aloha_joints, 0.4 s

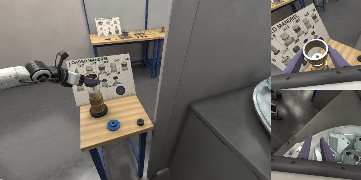R joints 95 69 -74 94 -83 96 -57, 490 -373 301, 20 16 -97, 98 -10 18, 29. L joints 46 91 -55 105 -110 28 23, 569 491 235, 82 -4 -57, -5 -100 0, 77. Torso joints 402. Base. Camera 149 37 586, 73 34 -59, 42 -91 0
[0.804, 1.595, -0.953, 1.826, -1.927, 0.490, 0.407, 0.61, 1.667, 1.196, -1.294, 1.646, -1.451, 1.681, -1.003, 0.23, 0.402, 0.000, 0.000, 0.000]

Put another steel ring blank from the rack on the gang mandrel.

[0.736, 1.556, -1.007, 1.794, -2.085, 0.386, 0.525, 0.51, 1.666, 1.198, -1.294, 1.648, -1.450, 1.680, -1.004, 0.23, 0.402, 0.000, 0.000, 0.000]
